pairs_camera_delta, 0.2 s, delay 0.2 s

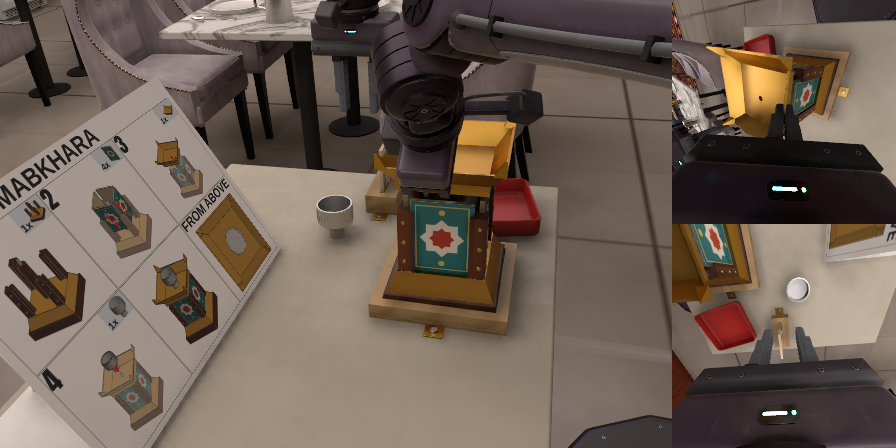R 33 -171 904, 7 84 53, -95 -10 28, 33. L 116 -53 709, 24 34 91, -18 93 -31, 2. Camera 1296, -8 -85 -53

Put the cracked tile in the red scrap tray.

R: position x=+0 y=+0 z=+0 | L: position x=+0 y=-7 z=-5 rotation rx=+0.5 ry=+0.0 rz=-0.1 grip=-2
